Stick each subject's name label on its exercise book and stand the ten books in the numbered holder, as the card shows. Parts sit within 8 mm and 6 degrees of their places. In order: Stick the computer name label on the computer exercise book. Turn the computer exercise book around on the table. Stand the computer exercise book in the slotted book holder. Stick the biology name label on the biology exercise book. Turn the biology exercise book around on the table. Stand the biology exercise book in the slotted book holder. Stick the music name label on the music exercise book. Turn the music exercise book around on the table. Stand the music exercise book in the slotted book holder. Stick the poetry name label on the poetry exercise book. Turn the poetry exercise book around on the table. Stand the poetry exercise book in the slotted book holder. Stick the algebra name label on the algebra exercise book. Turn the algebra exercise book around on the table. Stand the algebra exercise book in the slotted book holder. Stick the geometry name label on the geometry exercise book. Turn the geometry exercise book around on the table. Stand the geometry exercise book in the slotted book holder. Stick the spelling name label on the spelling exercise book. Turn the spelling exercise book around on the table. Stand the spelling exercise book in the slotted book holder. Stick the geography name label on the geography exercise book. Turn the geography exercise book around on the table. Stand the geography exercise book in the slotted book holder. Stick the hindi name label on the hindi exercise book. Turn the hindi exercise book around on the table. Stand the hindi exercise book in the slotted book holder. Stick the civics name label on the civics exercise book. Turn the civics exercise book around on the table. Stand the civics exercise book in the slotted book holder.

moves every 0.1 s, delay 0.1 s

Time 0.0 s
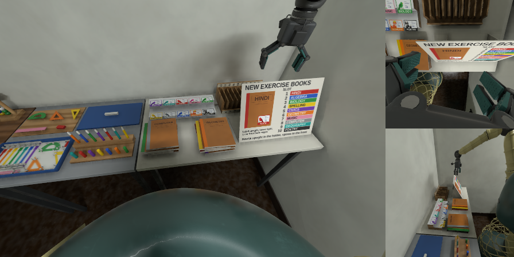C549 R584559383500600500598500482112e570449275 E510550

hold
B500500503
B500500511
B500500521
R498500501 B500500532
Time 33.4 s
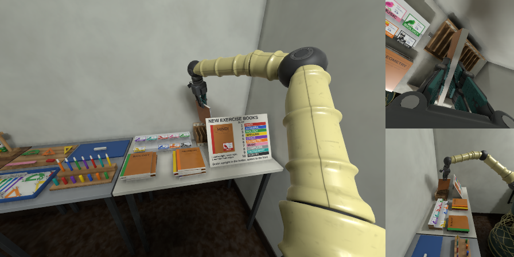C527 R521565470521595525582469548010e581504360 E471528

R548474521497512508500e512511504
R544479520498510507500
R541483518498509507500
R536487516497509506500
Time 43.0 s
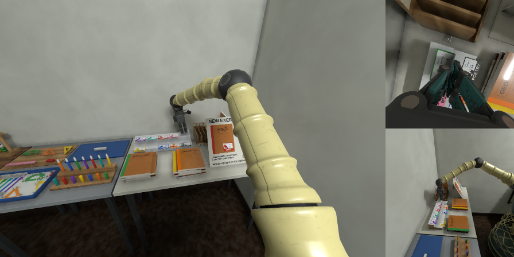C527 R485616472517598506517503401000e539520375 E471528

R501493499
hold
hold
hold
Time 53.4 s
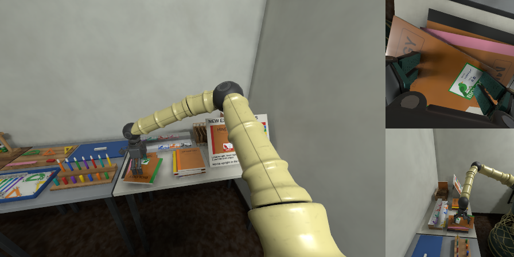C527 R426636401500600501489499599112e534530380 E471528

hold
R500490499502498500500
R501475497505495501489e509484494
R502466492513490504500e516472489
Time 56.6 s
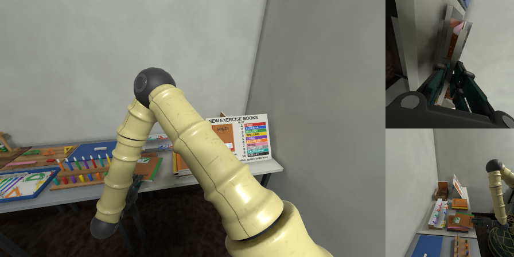C527 R431632373509520598502402520012e475516349 E471528

hold
hold
hold
hold
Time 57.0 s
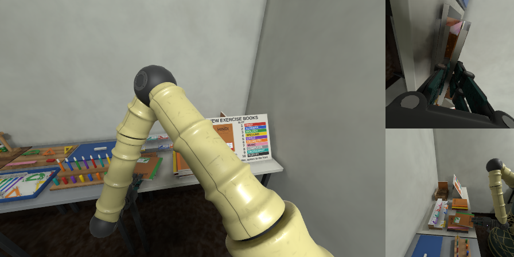C527 R431631373509519598502402519011e475515349 E471528

R503484504497501501500
R506467510496502503500e532471503
R513457521494504506500e550465509
R519455532494506508500e560466511
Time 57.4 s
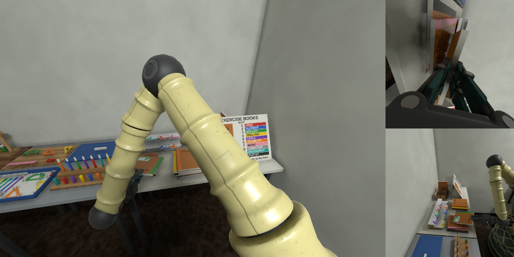C527 R433623376510524596505403524010e482509349 E471528

R523458538494508509500e564472512
R526464539494509510500e564479512
R528468541494510511500e564486512
R528471542493511511500e564491512
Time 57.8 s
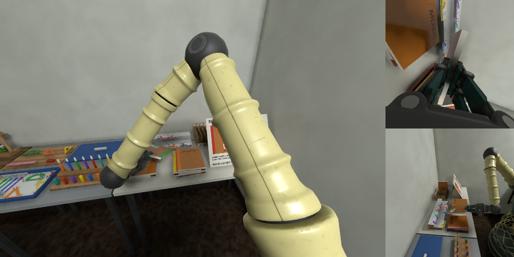C527 R444606393517537591523408533010e510497354 E471528

R530471541491512512500e565495510
R531470541489514513500e566498509
R533470542488515514500
R533471543486516514500
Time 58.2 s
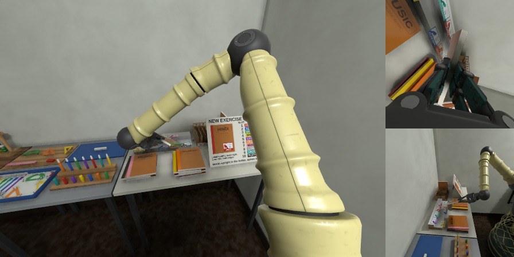C527 R457593411526556579547421540010e539495359 E471528

R532470543485518514500e551511506
R532470542485520514500e543516508
R534473542486518513500e535515506
R534473541488516511500e529513505
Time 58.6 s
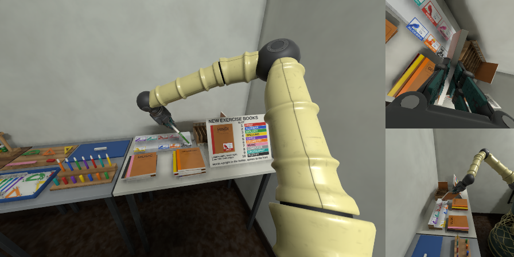C527 R472581429530579554573445540010e562499362 E471528

R536473538490514510500e525513504
R537474537491512509500e522512503
R538474536492510508500e519511503
R538473535493508508500
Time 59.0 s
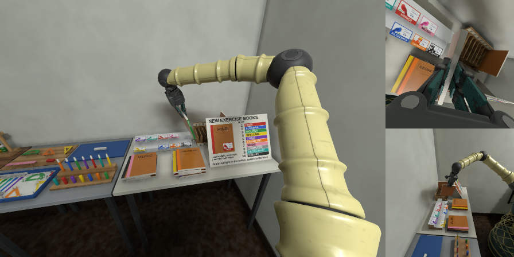C527 R488570446525591533588464531010e574505363 E471528

R538472534494507508500
R538472534494506508500e511510503
R536475532495505508500e509511505
R534480530496504507500e504510506
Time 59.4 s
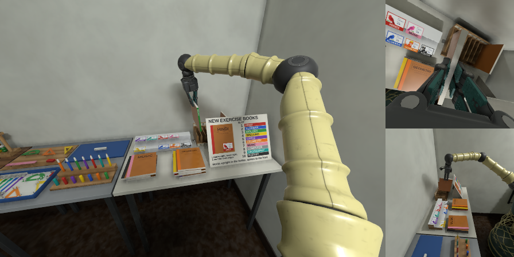C527 R505558462516597521595479525010e580509364 E471528

R530484527496504506500
R527489525496503505500
R525495525496503504500
R524501526495504504500
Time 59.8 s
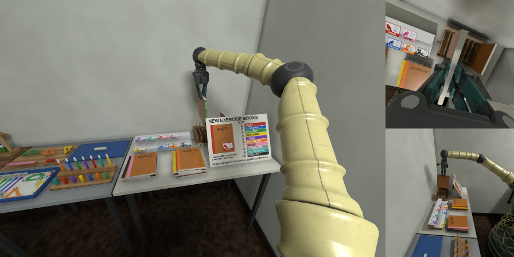C527 R518553473507599512597490521010e581514367 E471528

R520511524495503504500
R515520521495502503500
R509526515496502501500e487521515
R503527510497501500500e491519513
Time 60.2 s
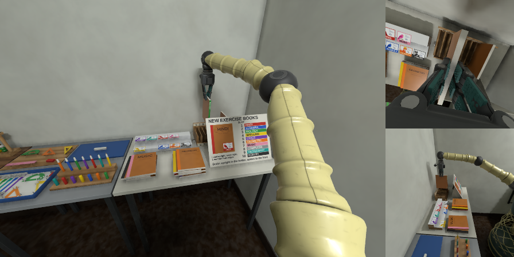C527 R527559483501600503598498518010e574520372 E471528

R501517504e496510508
R500504500e498502503
Re498499501
R499497498500500500500
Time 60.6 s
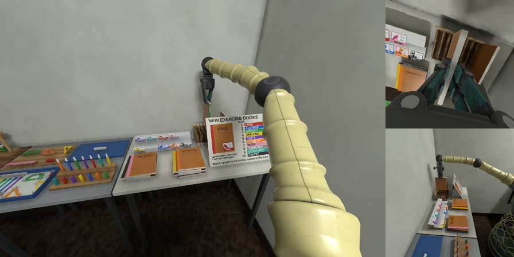C527 R527565486502600501599498517010e572525375 E471528

R499501499
R500512500
R500524500
R499532501
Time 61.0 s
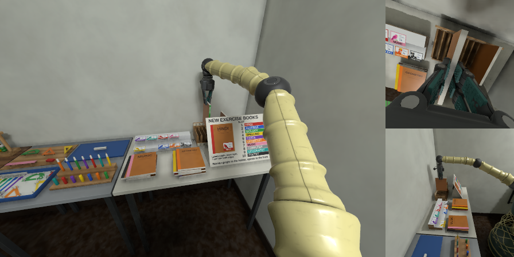C527 R527569486502600501599498517010e573525375 E471528

R498533501501500500500
R498531501e510512504
R499529500501500500500
R499525500
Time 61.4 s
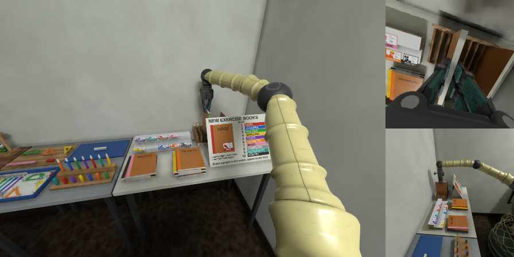C527 R527584486502600502598498517010e577531376 E471528

R499522500
R499518501499500500500
R499516501498500500515
R499510500499500500506
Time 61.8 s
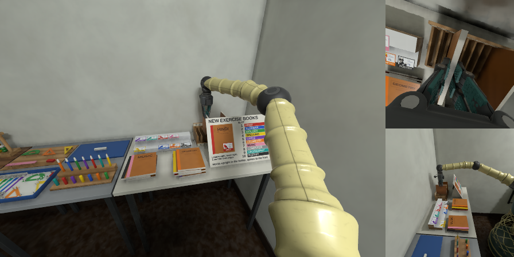C527 R527594487502600501599498517010e578535377 E471528

hold
hold
hold
hold
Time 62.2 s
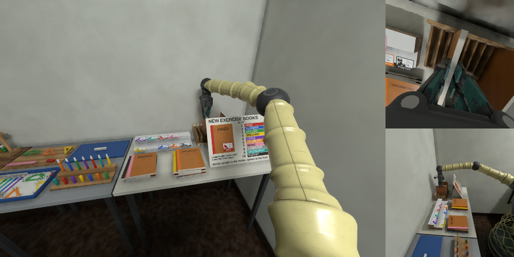C527 R527596487502600500599498517011e577536378 E471528

hold
hold
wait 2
R500485499
R499469498e497492498
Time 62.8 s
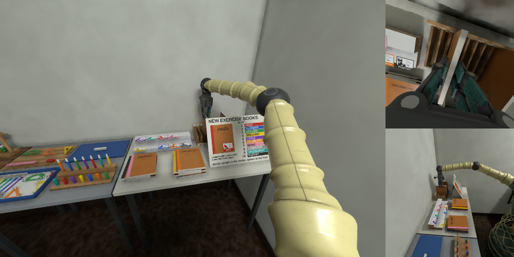C527 R527596487502600501599498517017e577536378 E471528

R491457493498500504500
R481457489496501509506
R469469483492501516500
R460483477489501522514
